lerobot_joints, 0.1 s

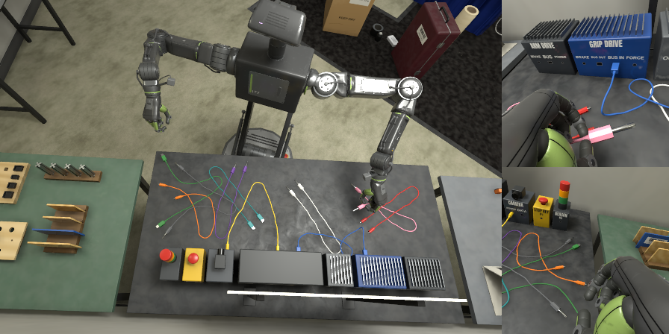R joints -46 74 66 129 91 -69 37, 359 -347 231, 4 38 -93, 100 -7 1, 4, tips 17 33 106, 18 61 108, 6 44 74, -10 40 66, -21 39 59. L joints 59 105 -82 112 51 -34 92, 386 541 88, 29 -25 -92, -63 -78 1, 0, tips 17 -37 106, 20 -53 108, 7 -45 63, -10 -43 56, -22 -42 51. Torso joints 409. Base. Camera 867 108 1258, -40 -7 -92, -29 96 6
{"right_j1.pos": -45.7, "right_j2.pos": 74.1, "right_j3.pos": 66.5, "right_j4.pos": 128.9, "right_j5.pos": 91.0, "right_j6.pos": -69.3, "right_j7.pos": 37.4, "right_grip.pos": 4, "right_thumb_x.pos": 17.2, "right_thumb_y.pos": 33.3, "right_thumb_z.pos": 106.4, "right_index_x.pos": 18.1, "right_index_y.pos": 60.9, "right_index_z.pos": 107.9, "right_middle_x.pos": 6.3, "right_middle_y.pos": 43.6, "right_middle_z.pos": 74.1, "right_ring_x.pos": -9.8, "right_ring_y.pos": 40.1, "right_ring_z.pos": 66.0, "right_little_x.pos": -21.5, "right_little_y.pos": 39.2, "right_little_z.pos": 59.4, "left_j1.pos": 58.6, "left_j2.pos": 105.4, "left_j3.pos": -82.4, "left_j4.pos": 111.9, "left_j5.pos": 51.1, "left_j6.pos": -34.1, "left_j7.pos": 91.8, "left_grip.pos": 0, "left_thumb_x.pos": 17.3, "left_thumb_y.pos": -36.6, "left_thumb_z.pos": 106.5, "left_index_x.pos": 19.6, "left_index_y.pos": -53.3, "left_index_z.pos": 107.7, "left_middle_x.pos": 6.6, "left_middle_y.pos": -45.3, "left_middle_z.pos": 63.2, "left_ring_x.pos": -10.4, "left_ring_y.pos": -43.3, "left_ring_z.pos": 56.2, "left_little_x.pos": -21.7, "left_little_y.pos": -41.8, "left_little_z.pos": 51.3, "t1.pos": 408.7, "forward.pos": 0.0, "left.pos": 0.0, "turn_left.pos": 0.0}

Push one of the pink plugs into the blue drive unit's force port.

{"right_j1.pos": -45.7, "right_j2.pos": 74.1, "right_j3.pos": 66.5, "right_j4.pos": 128.8, "right_j5.pos": 91.0, "right_j6.pos": -69.3, "right_j7.pos": 37.4, "right_grip.pos": 4, "right_thumb_x.pos": 17.2, "right_thumb_y.pos": 33.2, "right_thumb_z.pos": 106.4, "right_index_x.pos": 18.0, "right_index_y.pos": 61.0, "right_index_z.pos": 108.0, "right_middle_x.pos": 6.2, "right_middle_y.pos": 43.6, "right_middle_z.pos": 74.0, "right_ring_x.pos": -9.9, "right_ring_y.pos": 40.3, "right_ring_z.pos": 65.5, "right_little_x.pos": -21.3, "right_little_y.pos": 39.2, "right_little_z.pos": 59.5, "left_j1.pos": 62.0, "left_j2.pos": 96.5, "left_j3.pos": -81.2, "left_j4.pos": 112.6, "left_j5.pos": 41.6, "left_j6.pos": -54.1, "left_j7.pos": 113.0, "left_grip.pos": 0, "left_thumb_x.pos": 18.3, "left_thumb_y.pos": -42.1, "left_thumb_z.pos": 103.5, "left_index_x.pos": 19.6, "left_index_y.pos": -48.3, "left_index_z.pos": 105.2, "left_middle_x.pos": 6.6, "left_middle_y.pos": -45.0, "left_middle_z.pos": 62.6, "left_ring_x.pos": -10.5, "left_ring_y.pos": -43.5, "left_ring_z.pos": 55.9, "left_little_x.pos": -21.5, "left_little_y.pos": -41.8, "left_little_z.pos": 51.4, "t1.pos": 408.7, "forward.pos": 0.1, "left.pos": 0.0, "turn_left.pos": 0.0}
